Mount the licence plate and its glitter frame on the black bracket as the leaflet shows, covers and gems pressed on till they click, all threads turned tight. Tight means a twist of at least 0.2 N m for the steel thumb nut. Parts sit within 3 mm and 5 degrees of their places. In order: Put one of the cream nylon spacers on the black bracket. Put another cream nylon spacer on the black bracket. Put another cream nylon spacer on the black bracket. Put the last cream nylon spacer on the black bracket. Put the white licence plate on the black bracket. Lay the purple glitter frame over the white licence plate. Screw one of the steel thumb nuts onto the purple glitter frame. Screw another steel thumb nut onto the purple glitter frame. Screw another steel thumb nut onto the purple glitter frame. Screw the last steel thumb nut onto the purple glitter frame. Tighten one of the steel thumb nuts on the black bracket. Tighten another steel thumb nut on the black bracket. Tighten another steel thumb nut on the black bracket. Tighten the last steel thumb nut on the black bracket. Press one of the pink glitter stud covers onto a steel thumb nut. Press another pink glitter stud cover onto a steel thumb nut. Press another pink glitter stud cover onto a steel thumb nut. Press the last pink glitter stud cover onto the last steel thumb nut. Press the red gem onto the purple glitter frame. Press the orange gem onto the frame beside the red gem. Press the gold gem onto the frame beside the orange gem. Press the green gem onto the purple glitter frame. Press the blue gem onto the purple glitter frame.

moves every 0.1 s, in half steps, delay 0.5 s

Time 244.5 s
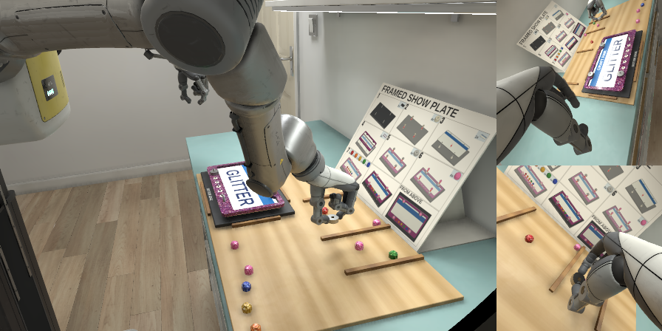C523 R534608425501600500592499540009t517535622i518571623m507548568r489546560e489500350 L451573557500600500416500554018t516473622i517425624m507453580r489457572e350496595

R407492560500492500500e516518555
R407492560501492502500t500506499e515518559
R407492560501492502500t500506499e514518568
R410492561500492500500t500506498
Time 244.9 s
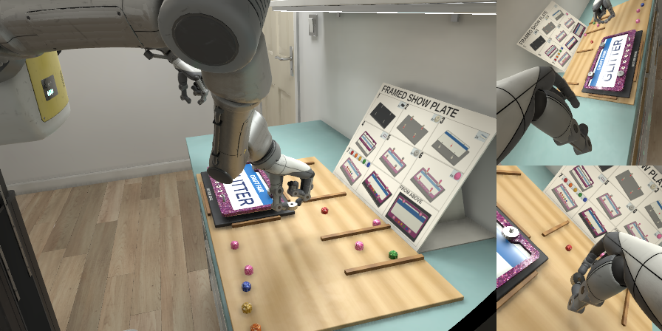C523 R514606439501600500589499545009t517535622i518571623m507548568r489546560e491501356 L451573557500600500416500554018t516473622i517425624m507453580r489457572e350496595

R413496558498492501500t500506498
R430506545t500507498
R453514528t500506498e500530548
R475512511t500506498e500516524
